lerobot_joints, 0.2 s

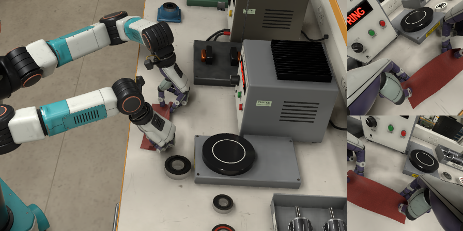R joints 125 -22 -89 44 -79 68 -139, 569 333 21, -30 12 -95, 82 54 -19, 17, tips 15 32 122, 24 64 123, 6 64 123, -8 30 74, -18 31 66. L joints -10 90 54 109 86 -97 53, 477 459 22, -15 -26 -96, -81 -52 27, 17, tips 15 -32 122, 24 -64 123, 6 -64 123, -9 -30 76, -18 -31 66. Torso joints 135. Camera 1336 -419 1075, -51 54 -67, 69 72 5
{"right_j1.pos": 124.9, "right_j2.pos": -22.3, "right_j3.pos": -89.3, "right_j4.pos": 44.0, "right_j5.pos": -78.8, "right_j6.pos": 68.3, "right_j7.pos": -138.6, "right_grip.pos": 18, "right_thumb_x.pos": 15.0, "right_thumb_y.pos": 32.0, "right_thumb_z.pos": 121.7, "right_index_x.pos": 23.9, "right_index_y.pos": 63.9, "right_index_z.pos": 123.1, "right_middle_x.pos": 6.1, "right_middle_y.pos": 63.8, "right_middle_z.pos": 123.0, "right_ring_x.pos": -8.1, "right_ring_y.pos": 30.3, "right_ring_z.pos": 74.1, "right_little_x.pos": -17.6, "right_little_y.pos": 31.4, "right_little_z.pos": 65.8, "left_j1.pos": -9.9, "left_j2.pos": 90.2, "left_j3.pos": 54.1, "left_j4.pos": 108.9, "left_j5.pos": 85.8, "left_j6.pos": -96.9, "left_j7.pos": 53.4, "left_grip.pos": 18, "left_thumb_x.pos": 15.0, "left_thumb_y.pos": -32.0, "left_thumb_z.pos": 121.7, "left_index_x.pos": 24.0, "left_index_y.pos": -63.5, "left_index_z.pos": 123.0, "left_middle_x.pos": 6.4, "left_middle_y.pos": -64.3, "left_middle_z.pos": 123.0, "left_ring_x.pos": -8.8, "left_ring_y.pos": -30.4, "left_ring_z.pos": 76.4, "left_little_x.pos": -18.0, "left_little_y.pos": -30.8, "left_little_z.pos": 65.5, "t1.pos": 134.8}

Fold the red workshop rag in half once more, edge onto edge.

{"right_j1.pos": 124.9, "right_j2.pos": -22.3, "right_j3.pos": -89.3, "right_j4.pos": 44.0, "right_j5.pos": -78.8, "right_j6.pos": 68.3, "right_j7.pos": -138.6, "right_grip.pos": 21, "right_thumb_x.pos": 15.0, "right_thumb_y.pos": 30.2, "right_thumb_z.pos": 121.7, "right_index_x.pos": 24.0, "right_index_y.pos": 64.8, "right_index_z.pos": 123.1, "right_middle_x.pos": 6.0, "right_middle_y.pos": 64.7, "right_middle_z.pos": 123.0, "right_ring_x.pos": -9.0, "right_ring_y.pos": 31.1, "right_ring_z.pos": 76.5, "right_little_x.pos": -17.5, "right_little_y.pos": 32.2, "right_little_z.pos": 67.4, "left_j1.pos": -9.9, "left_j2.pos": 90.2, "left_j3.pos": 54.1, "left_j4.pos": 108.9, "left_j5.pos": 85.8, "left_j6.pos": -96.9, "left_j7.pos": 53.4, "left_grip.pos": 20, "left_thumb_x.pos": 14.9, "left_thumb_y.pos": -30.2, "left_thumb_z.pos": 121.7, "left_index_x.pos": 24.2, "left_index_y.pos": -64.1, "left_index_z.pos": 123.2, "left_middle_x.pos": 6.2, "left_middle_y.pos": -64.0, "left_middle_z.pos": 122.8, "left_ring_x.pos": -8.9, "left_ring_y.pos": -30.7, "left_ring_z.pos": 77.2, "left_little_x.pos": -18.0, "left_little_y.pos": -32.8, "left_little_z.pos": 71.2, "t1.pos": 134.8}
